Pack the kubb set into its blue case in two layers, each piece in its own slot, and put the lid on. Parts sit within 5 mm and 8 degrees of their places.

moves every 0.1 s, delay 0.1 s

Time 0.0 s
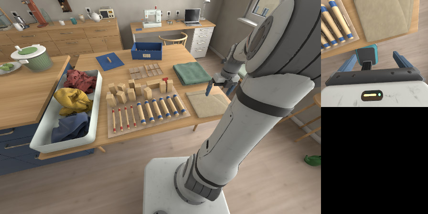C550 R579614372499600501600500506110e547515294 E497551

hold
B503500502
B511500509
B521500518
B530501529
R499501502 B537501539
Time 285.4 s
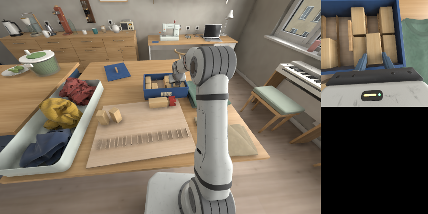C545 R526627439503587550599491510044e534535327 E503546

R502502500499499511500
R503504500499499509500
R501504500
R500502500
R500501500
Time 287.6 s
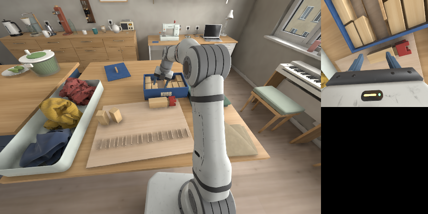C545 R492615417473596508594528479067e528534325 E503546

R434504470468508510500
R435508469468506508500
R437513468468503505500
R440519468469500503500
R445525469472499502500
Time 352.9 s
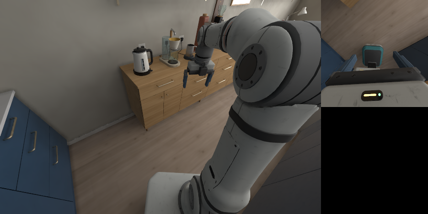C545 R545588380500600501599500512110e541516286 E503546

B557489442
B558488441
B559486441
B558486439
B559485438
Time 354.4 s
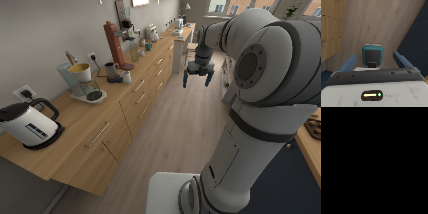C545 R545588380500600500599500512110e541516285 E503546

B538473465
B534473466
B530472469
B526471475
B523470478
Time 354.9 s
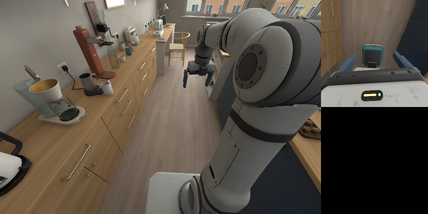C545 R545588380500600500599500512110e541516286 E503546

B519469484
R500500500 B515469488
B511468494
B508468499
B504467504
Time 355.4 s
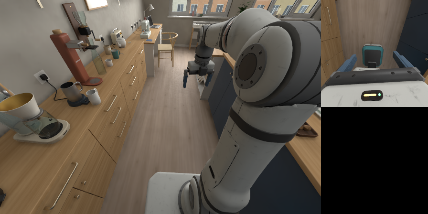C545 R545588380500600501599500512110e541516287 E503546

R499500499
hold
hold
R500500501
hold
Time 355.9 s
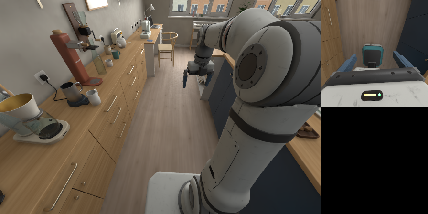C545 R545588380500600501599500512110e541516288 E503546

hold
B500500500
B501500500
B502500499
B504500498
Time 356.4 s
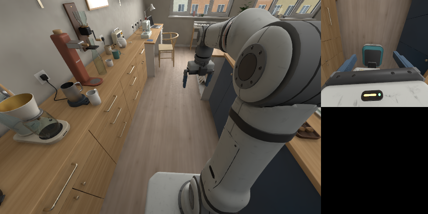C545 R545588380500600501599500512110e541516288 E503546

B507500498
B511500498
B514500498
B516500499
B519500499
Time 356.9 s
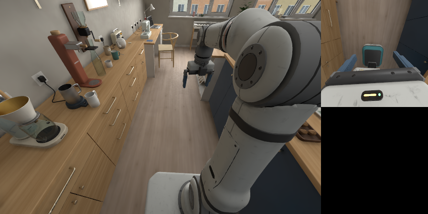C545 R545588380500600501599500512110e541516287 E503546

B522500500
B524500502
B526500503
B529500503
B532500503
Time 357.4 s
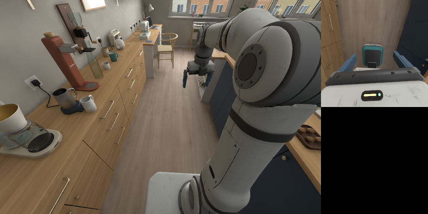C545 R545588380500600501599500512110e541516287 E503546

B534500503
B536500503
B538500503
B540500503
B542501503
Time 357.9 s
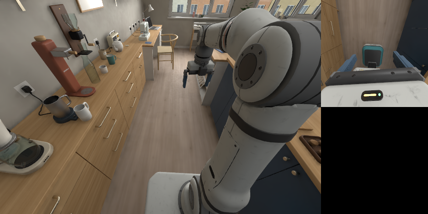C545 R545588380500600501599500512110e541516286 E503546

B544501503
B545501504
B547501504
B549501504
B550501504
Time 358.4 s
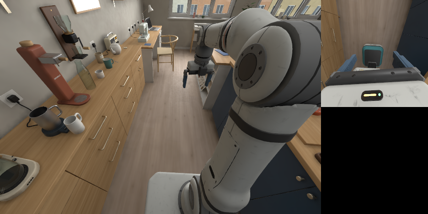C545 R545588380500600501599500512110e541516286 E503546

B551501504
B553502504
B554502504
B554502504
B555502503
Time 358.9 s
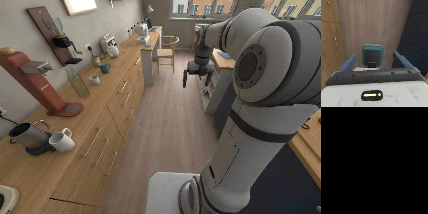C545 R545588380500600501599500512110e541516285 E503546

B556502502
B557502501
B557502500
B558502498
B558502497
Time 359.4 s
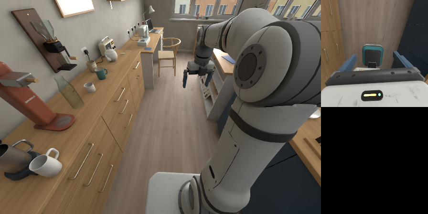C545 R545588380500600501599500512110e541516285 E503546

B558502496
B557502496
B557502496
B557502496
B557501496
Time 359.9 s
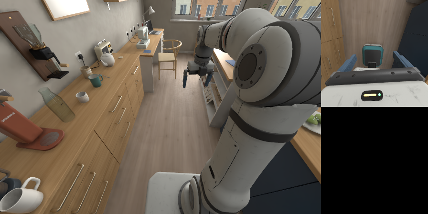C545 R545588380500600501599500512110e541516285 E503546

B556501495
B555501494
B554501495
B554501495
B553500495
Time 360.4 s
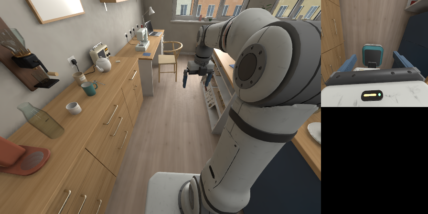C545 R545588380500600501599500512110e541516285 E503546

B551500494
B550500494
B548500495
B547500495
B545499495
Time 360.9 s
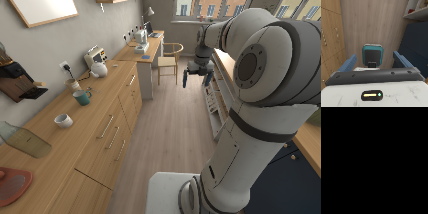C545 R545588380500600501599500512110e541516285 E503546

B544499495
B542499495
B540499495
B538499495
B535499495
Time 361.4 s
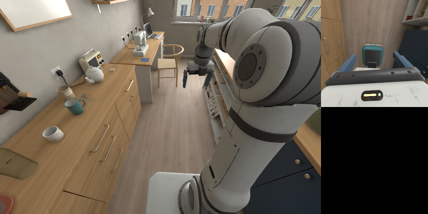C545 R545588380500600501599500512110e541516286 E503546

B533499495
B531499496
B529498496
B527498496
B524498496
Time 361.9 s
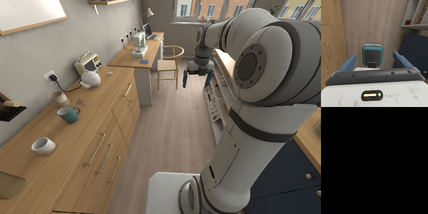C545 R545588380500600501599500512110e541516286 E503546

B521498497
B519498498
B516498499
B514498499
B511498500
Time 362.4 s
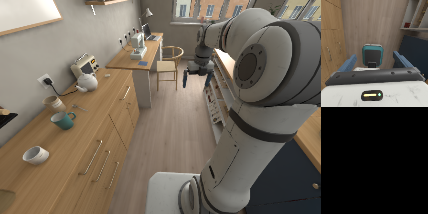C545 R545588380500600500599500512110e541516287 E503546

B508498500
B506498500
hold
B501498500
B503498501
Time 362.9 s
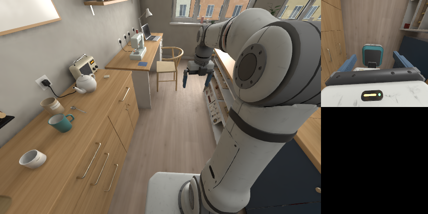C545 R545588380500600500599500512110e541516288 E503546

B506498501
B508498501
B510498501
B514498501
B517498501
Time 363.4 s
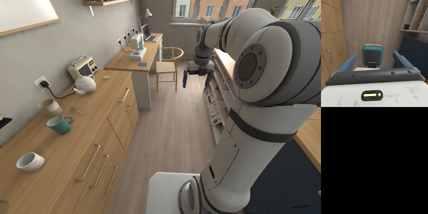C545 R545588380500600501599500512110e541516288 E503546

B519498504
B522498505
B525498505
B528498506
B530498507
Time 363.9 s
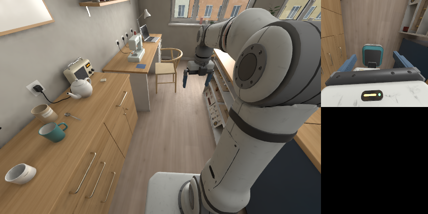C545 R545588380500600501599500512110e541516287 E503546

B532499507
B534499508
B537499508
B539499508
B541500508
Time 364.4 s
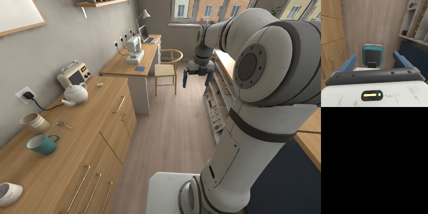C545 R545588380500600501599500512110e541516286 E503546

B543500509
B545500509
B547500509
B549501509
B550501509
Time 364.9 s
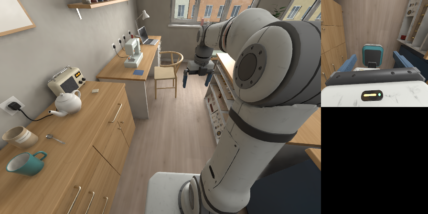C545 R545588380500600501599500512110e541516285 E503546

B551501510
B553502510
B554502510
B554503510
B555503509
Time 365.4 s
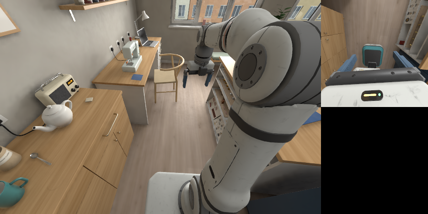C545 R545588380500600501599500512110e541516285 E503546

B556503507
B557503504
B558503503
B558504501
B557504499
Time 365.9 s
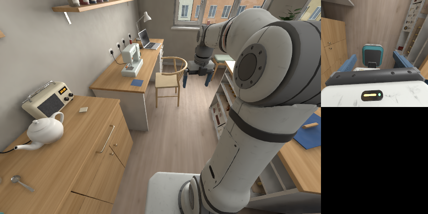C545 R545588380500600501599500512110e541516285 E503546

B557503496
B558503493
B557503493
B556502493
B556502493
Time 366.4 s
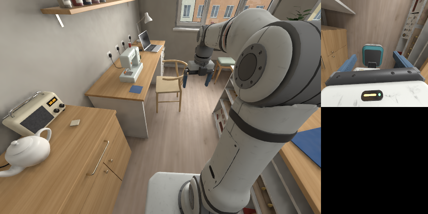C545 R545588380500600500599500512110e541516285 E503546

B555502493
B554502493
B554501492
B553501492
B551501492
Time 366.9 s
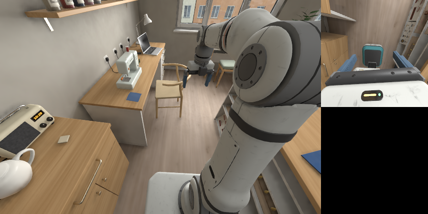C545 R545588380500600501599500512110e541516285 E503546

B549501493
B548500493
B547500493
B545500493
B543500493
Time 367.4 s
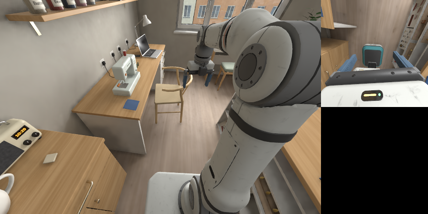C545 R545588380500600501599500512110e541516285 E503546

B541499494
B539499494
B536499494
B534499494
B532499494
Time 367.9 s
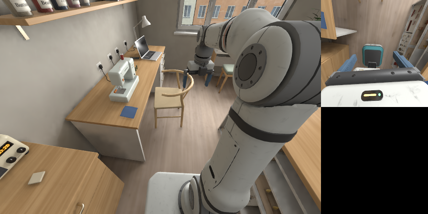C545 R545588380500600501599500512110e541516286 E503546

B530499494
B527499494
B524498495
B522498495
B519498495
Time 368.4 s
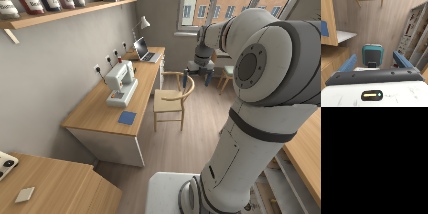C545 R545588380500600501599500512110e541516287 E503546

B516498496
B513498497
B511498498
B508498498
B505498498
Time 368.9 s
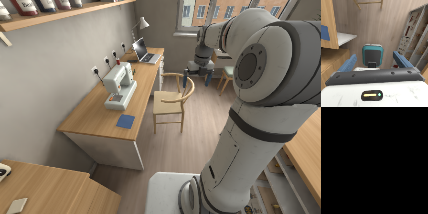C545 R545588380500600501599500512110e541516288 E503546

hold
hold
hold
B501500499
B502500495
B505500488
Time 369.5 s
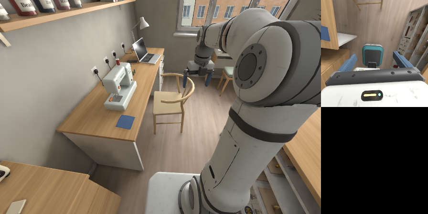C545 R545588380500600501599500512110e541516288 E503546

B508500479
B510500471
R501500500 B513499461
B516499453
B519498446
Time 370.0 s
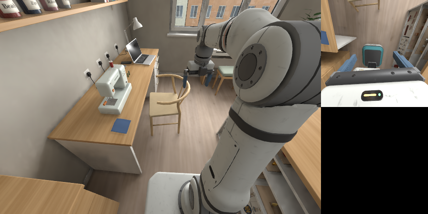C545 R545588380500600501599500512110e541516288 E503546

B521498439
B524497433
B526496428
R501500500 B528495423
B530494419
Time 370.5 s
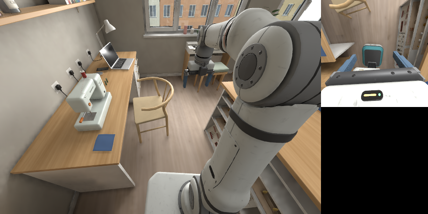C545 R545588380500600501599500512110e541516288 E503546

B532493415
B533492413
B535490411
B536489406
B537487405
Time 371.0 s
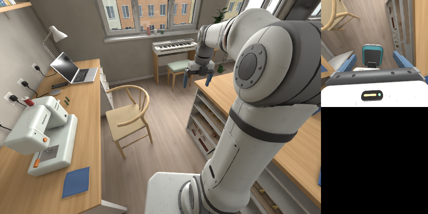C545 R545588380500600501599500512110e541516288 E503546

R501500500 B538485405
B538483406
B539480405
B540478404
B541477403
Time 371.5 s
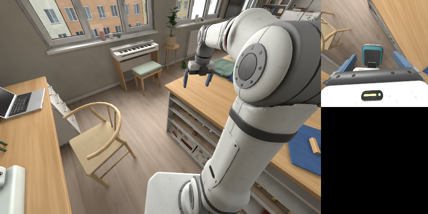C545 R545588380500600501599500512110e542516288 E503546

B541475403
B538475404
B537472408
B535469415
B533468417
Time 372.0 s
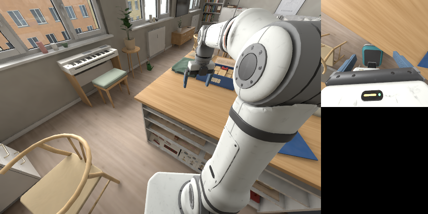C545 R545588380500600501599500512110e542516288 E503546

B530466421
B528463430
B525461434
B522460439
B521457451
